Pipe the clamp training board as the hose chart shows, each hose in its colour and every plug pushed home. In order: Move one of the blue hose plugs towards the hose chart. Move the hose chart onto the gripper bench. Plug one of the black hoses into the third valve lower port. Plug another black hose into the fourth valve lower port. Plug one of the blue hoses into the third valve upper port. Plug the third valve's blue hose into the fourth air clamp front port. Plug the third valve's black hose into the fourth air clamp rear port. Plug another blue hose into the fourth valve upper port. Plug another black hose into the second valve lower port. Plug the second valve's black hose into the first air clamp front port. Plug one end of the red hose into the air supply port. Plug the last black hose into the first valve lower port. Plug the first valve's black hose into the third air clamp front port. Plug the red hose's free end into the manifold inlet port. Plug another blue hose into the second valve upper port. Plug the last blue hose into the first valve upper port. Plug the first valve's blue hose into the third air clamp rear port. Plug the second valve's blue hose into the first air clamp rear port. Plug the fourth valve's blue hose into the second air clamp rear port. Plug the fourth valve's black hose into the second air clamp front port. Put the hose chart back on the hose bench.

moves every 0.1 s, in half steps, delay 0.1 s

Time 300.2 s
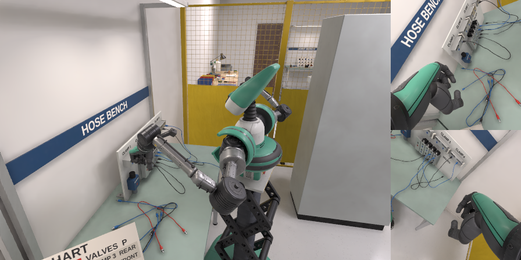C524 R572631649499600500400499509010t518529606i517565608m507544574r490541566l479539559e650630608 L448630442499600499556500417010t517471607i518435608m506456574r490460566l479461560e525626392

hold
hold
hold
hold
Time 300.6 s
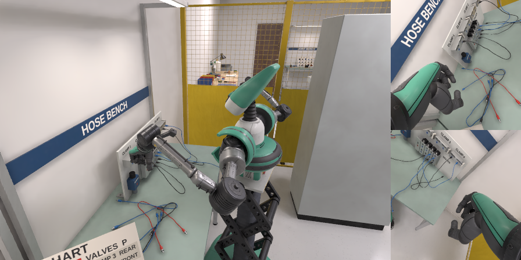C524 R572631648500600500400500509010t518529606i517565608m507544574r490541566l479539559e650630608 L448630442499600500556500417010t517471607i518435608m506456574r490460566l479461560e525626392

hold
hold
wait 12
L514502504500504500500
L530508508499508498500
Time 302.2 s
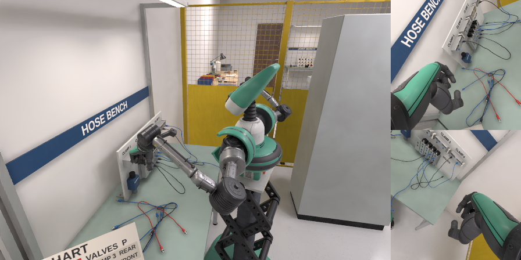C524 R572631648500600500400500509010t518529606i517565608m507544574r490541566l479539559e650630608 L448630442499600500556500417010t517471607i518435608m506456574r490460566l479461560e525626392

L540516509500520496500
L545528509500534496500
L550550510500546493500
L555572511499552491500
